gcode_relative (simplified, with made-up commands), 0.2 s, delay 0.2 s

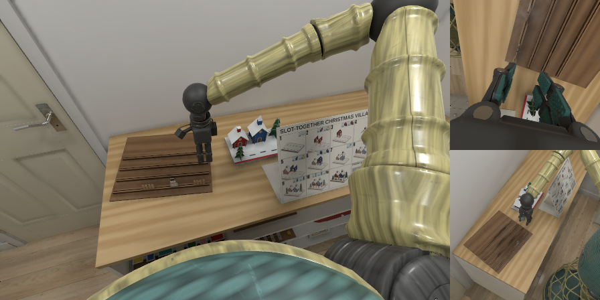R 608 -161 164, 0 0 -100, 97 -25 0, 45. Base. Head -24 49. Camera 122 -32 741, 61 -26 -75, -40 -92 0

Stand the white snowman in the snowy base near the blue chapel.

G91 G1 X-0.4 Y38.4 Z-14.3 A0.0 B0.0 C-0.9 S45.0
